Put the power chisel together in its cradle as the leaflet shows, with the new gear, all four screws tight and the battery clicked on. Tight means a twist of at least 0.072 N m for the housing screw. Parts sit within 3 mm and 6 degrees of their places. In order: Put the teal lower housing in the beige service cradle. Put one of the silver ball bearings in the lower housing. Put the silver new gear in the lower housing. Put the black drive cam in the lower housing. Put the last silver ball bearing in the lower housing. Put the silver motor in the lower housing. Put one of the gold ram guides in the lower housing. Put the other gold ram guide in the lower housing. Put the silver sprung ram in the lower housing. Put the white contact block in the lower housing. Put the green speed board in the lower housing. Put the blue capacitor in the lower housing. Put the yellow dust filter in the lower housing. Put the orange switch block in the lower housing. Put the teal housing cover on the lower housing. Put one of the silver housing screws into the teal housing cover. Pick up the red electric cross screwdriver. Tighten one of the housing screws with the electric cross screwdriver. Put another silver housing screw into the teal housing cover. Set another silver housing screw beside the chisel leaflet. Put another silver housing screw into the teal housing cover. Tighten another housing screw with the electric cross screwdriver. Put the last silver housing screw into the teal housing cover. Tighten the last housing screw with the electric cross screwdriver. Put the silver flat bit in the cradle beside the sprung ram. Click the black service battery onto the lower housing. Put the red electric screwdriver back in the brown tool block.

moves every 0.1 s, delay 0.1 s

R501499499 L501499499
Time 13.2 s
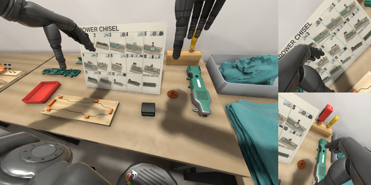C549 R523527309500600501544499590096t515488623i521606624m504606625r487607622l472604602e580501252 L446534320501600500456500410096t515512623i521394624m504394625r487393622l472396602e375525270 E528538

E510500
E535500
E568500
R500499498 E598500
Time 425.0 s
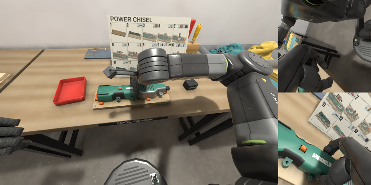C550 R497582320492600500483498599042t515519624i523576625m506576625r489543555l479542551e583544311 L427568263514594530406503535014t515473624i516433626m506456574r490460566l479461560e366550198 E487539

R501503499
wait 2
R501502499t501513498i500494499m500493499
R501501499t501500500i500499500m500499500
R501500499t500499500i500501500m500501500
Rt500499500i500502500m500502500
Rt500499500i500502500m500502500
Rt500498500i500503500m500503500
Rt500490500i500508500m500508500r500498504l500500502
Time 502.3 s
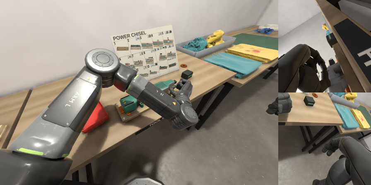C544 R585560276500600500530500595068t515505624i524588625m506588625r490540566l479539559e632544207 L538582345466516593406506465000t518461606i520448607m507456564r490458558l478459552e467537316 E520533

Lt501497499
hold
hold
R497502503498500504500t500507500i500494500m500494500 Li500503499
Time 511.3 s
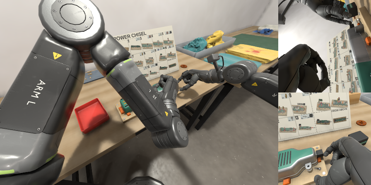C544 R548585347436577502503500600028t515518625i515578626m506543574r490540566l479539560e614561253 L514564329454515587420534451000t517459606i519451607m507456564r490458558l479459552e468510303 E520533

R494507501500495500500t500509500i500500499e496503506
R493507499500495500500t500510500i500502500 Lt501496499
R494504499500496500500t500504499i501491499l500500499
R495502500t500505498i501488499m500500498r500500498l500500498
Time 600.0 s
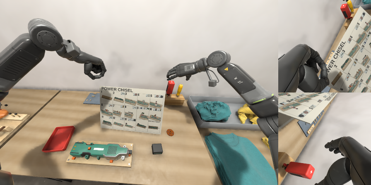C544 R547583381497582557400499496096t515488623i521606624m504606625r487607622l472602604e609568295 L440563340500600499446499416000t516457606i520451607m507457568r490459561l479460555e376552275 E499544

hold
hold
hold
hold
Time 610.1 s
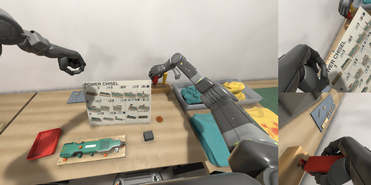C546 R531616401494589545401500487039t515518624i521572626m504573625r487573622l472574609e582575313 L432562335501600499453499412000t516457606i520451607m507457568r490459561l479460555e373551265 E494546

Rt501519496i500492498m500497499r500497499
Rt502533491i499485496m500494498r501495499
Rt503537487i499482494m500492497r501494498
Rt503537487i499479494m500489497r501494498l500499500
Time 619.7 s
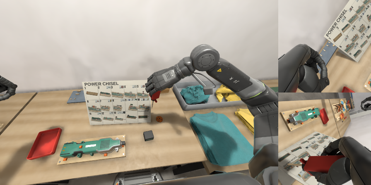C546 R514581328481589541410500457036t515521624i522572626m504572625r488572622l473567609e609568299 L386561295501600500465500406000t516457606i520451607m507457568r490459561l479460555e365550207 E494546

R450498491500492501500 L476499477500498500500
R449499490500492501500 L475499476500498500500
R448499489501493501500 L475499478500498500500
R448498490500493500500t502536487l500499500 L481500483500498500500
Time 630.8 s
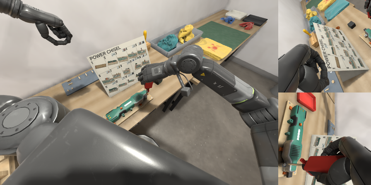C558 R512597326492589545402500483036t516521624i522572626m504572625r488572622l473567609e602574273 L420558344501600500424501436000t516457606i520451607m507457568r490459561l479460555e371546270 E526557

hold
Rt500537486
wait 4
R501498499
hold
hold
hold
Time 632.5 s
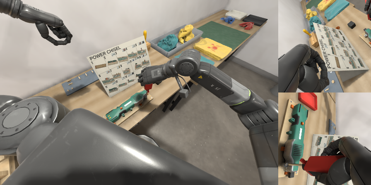C558 R512600327492589545402500483035t516521624i521572626m504572625r488572622l473567609e602576272 L420558344501600500424501436000t516457606i520451607m507457568r490459561l479460555e371546270 E526557

R501503499
R501501499
hold
hold
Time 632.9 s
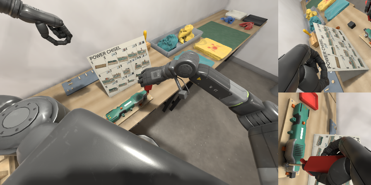C558 R512601327492589545402500483035t516521624i521572626m504572625r488572622l473567609e602576272 L420558344501600500424501436000t516457606i520451607m507457568r490459561l479460555e371546270 E526557

hold
Rm501488496l500500501
hold
hold
hold
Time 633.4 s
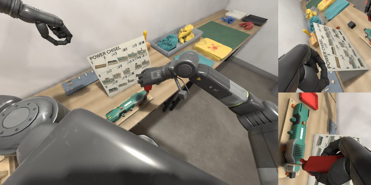C558 R512601327492589545402500483036t516521624i522572626m505572625r488572622l472567610e602576272 L420558344501600500424501436000t516457606i520451607m507457568r490459561l479460555e371546270 E526557

hold
hold
hold
hold
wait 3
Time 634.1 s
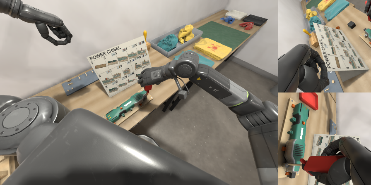C558 R512601327492589545402500483036t516521624i522572626m505572625r488572622l472567610e602576272 L420558344501600500424501436000t516457606i520451607m507457568r490459561l479460555e371546270 E526557

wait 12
Rt501537486l501500499
hold
hold
hold
hold
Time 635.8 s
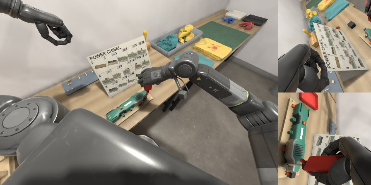C558 R512601327492589545402500483035t516521624i522572626m505572625r488572622l473567609e602576272 L420558344501600500424501436000t516457606i520451607m507457568r490459561l479460555e371546270 E526557

hold
R502498501
R502498502
R502498502
R502498501
hold
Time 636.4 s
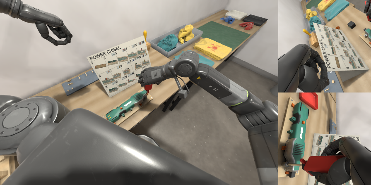C558 R512601328492589545402500483035t516521624i522572626m505572625r488572622l473567609e601576272 L420558344501600500424501436000t516457606i520451607m507457568r490459561l479460555e371546270 E526557

hold
R501499499
hold
hold
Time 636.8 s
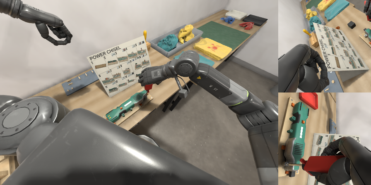C558 R512601328492589545402500483035t516521624i522572626m505572625r488572622l473567609e601576272 L420558344501600500424501436000t516457606i520451607m507457568r490459561l479460555e371546270 E526557

hold
hold
hold
hold
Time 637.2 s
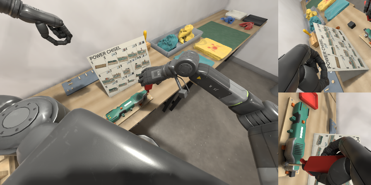C558 R512601328492589545402500483035t516521624i522572626m505572625r488572622l473567609e601576272 L420558344501600500424501436000t516457606i520451607m507457568r490459561l479460555e371546270 E526557

hold
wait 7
Rt502537486l501499500
hold
hold
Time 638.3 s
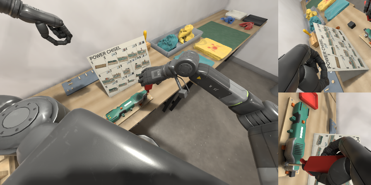C558 R512601328492589545402500483035t516521624i522572626m505572625r488572622l473567609e601576272 L420558344501600500424501436000t516457606i520451607m507457568r490459561l479460555e371546270 E526557

hold
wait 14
R501497500
R500495500
R500494500
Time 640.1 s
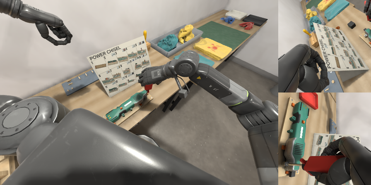C558 R512601328492589545402500483035t516521624i522572626m505572625r488572622l473567609e601576273 L420558344501600500424501436000t516457606i520451607m507457568r490459561l479460555e371546270 E526557

R500494499
R501495499
hold
hold
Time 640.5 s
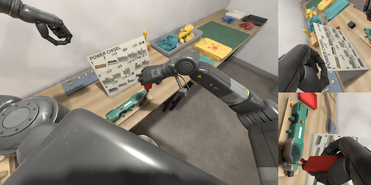C558 R512599328492589545402500483035t516521624i522572626m505572625r488572622l473567609e601575273 L420558344501600500424501435000t516457606i520451607m507457568r490459561l479460555e371546270 E526557

hold
hold
hold
hold
hold
hold
Rl499499500
hold
hold
hold
hold
Rl501500500
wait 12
Rl502499500
hold
hold
hold
hold
hold
R502499498
R503500497
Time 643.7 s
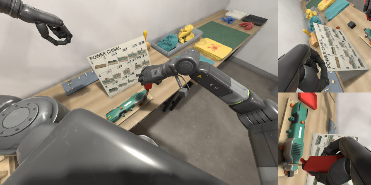C558 R512599328492589545402500483035t516521624i522572626m505572625r488572622l473567609e601575273 L420558344501600500424501436000t516457606i520451607m507457568r490459561l479460555e371546270 E526557

R503501497
R501502498
R500502499
R500501500l500499500
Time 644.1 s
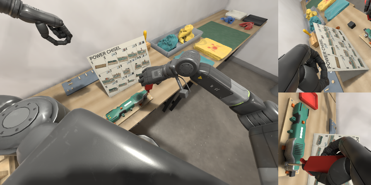C558 R513601328492589545402500483035t516521624i522572626m505572625r488572622l473567609e602576272 L420558344501600500424501436000t516457606i520451607m507457568r490459561l479460555e371546270 E526557

hold
R500499500
R500499501
R499499501
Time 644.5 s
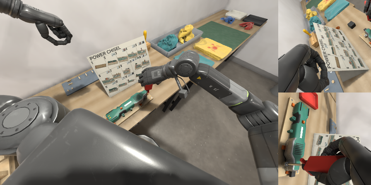C558 R512601328492589545402500483035t516521624i522572626m505572625r488572622l473567609e601576272 L420558344501600500424501435000t516457606i520451607m507457568r490459561l479460555e371546270 E526557

hold
hold
hold
hold
hold
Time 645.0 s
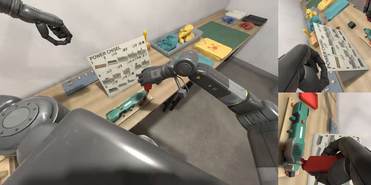C558 R512601328492589545402500483035t516521624i522572626m505572625r488572622l472567609e601576273 L420558344501600500424501436000t516457606i520451607m507457568r490459561l479460555e371546270 E526557

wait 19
Rt500537486l502499500
hold
hold
hold
R501500499
hold
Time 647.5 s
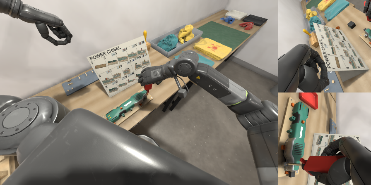C558 R512601328492589545402500483035t516521624i522572626m505572625r488572622l473567610e601576273 L420558344501600500424501436000t516457606i520451607m507457568r490459561l479460555e371546270 E526557

R501501499
hold
hold
R501501500
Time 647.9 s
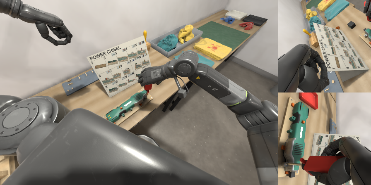C558 R512601328492589545402500483035t516521624i522572626m505572625r488572622l473567610e601577273 L420558344501600500424501436000t516457606i520451607m507457568r490459561l479460555e371546270 E526557

hold
hold
hold
hold
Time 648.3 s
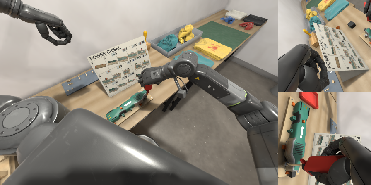C558 R512602328492589545402500483035t516521624i522572626m505572625r488572622l473567610e601577272 L420558344501600500424501435000t516457606i520451607m507457568r490459561l479460555e371546270 E526557

hold
hold
hold
hold
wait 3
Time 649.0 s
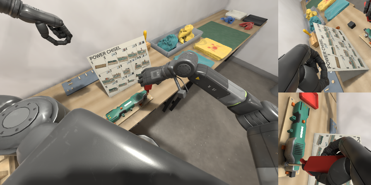C558 R512602328492589545402500483035t516521624i522572626m505572625r488572622l472567609e601577272 L420558344501600500424501436000t516457606i520451607m507457568r490459561l479460555e371546270 E526557

hold
hold
Rt502537486l500499499
hold
hold
hold
R501498499500499501500
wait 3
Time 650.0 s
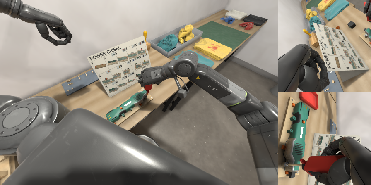C558 R512602328492589545402500482035t516521624i522572626m505572625r488572622l472567609e601577272 L420558344501600500424501436000t516457606i520451607m507457568r490459561l479460555e371546270 E526557

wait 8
R501499498
R501499497
R501500497
R501501498
hold
